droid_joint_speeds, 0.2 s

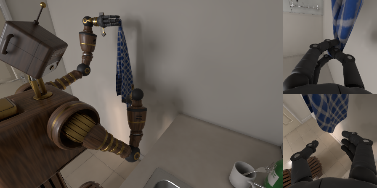R joints 30 19 130 -116 105 -95, 519 -137 1062, 44 66 -62, 79 -60 -8, 64, tips 0 -42 145, 23 39 146, 0 40 147, -23 40 147. L joints 99 -1 67 -109 84 77, 604 3 1600, 32 -95 1, 95 32 1, 0, tips 0 3 143, 23 13 140, 0 -11 149, -23 11 141. Torso joints 671. Camera -137 -731 1569, 72 53 -45, 59 -81 -2

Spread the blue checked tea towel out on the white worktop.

[0.00, 0.00, 0.00, 0.00, 0.00, 0.00, 0.49, 0.000, 0.000, 0.000, 0.000, 0.000, 0.000, 0.000, 0.000, 0.000, 0.000, 0.000, 0.000, 0.00, 0.00, 0.00, 0.00, 0.00, 0.00, 1.00, 0.000, 0.000, 0.000, 0.000, 0.000, 0.000, 0.000, 0.000, 0.000, 0.000, 0.000, 0.000, 0.000]
